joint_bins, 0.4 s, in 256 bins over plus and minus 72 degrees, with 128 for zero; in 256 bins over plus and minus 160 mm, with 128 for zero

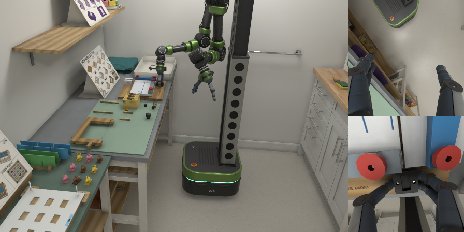R joints -26 3 83 36 -71 109, 438 14 38, 0 -3 -100, -1 -100 3, 43, tips 0 -31 144, 12 30 146, -12 30 147. L joints 65 -18 125 -38 -98 -113, 138 488 168, 0 -6 -100, -78 62 -4, 126, tips 0 75 145, 12 -74 147, -12 -74 147. Torso joints 815. Base. Camera 270 2298 949, 2 -89 -46, -100 -4 3

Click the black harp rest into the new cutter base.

128 128 128 128 128 128 91 128 100 138 128 151 135 128 151 135 128 128 128 128 128 128 255 128 128 128 128 128 128 128 128 128 128 128 128 128
